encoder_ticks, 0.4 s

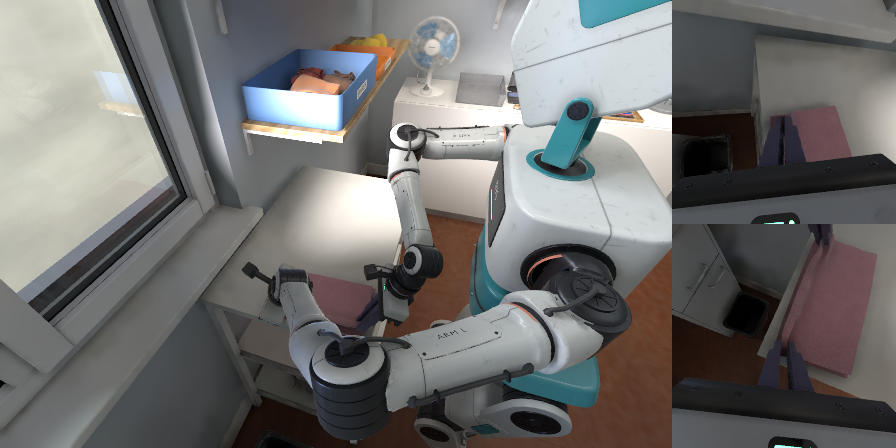R joints 91 -12 -110 101 -120 76 106, 361 138 819, 42 11 -90, 27 -96 1, 12. L joints 94 40 -119 92 -107 32 70, 607 154 817, 47 -30 -83, 1 -94 34, 5. Torso joints 333. Base. Camera 254 578 1545, 27 -70 -66, -94 -34 -2
3083,1906,796,3201,688,2914,3258,12,3120,2499,690,3093,836,2416,2842,5,333,0,0,2048

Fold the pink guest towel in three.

3084,1898,795,3191,692,2910,3256,28,3135,2498,669,3090,852,2403,2835,26,333,0,0,2048
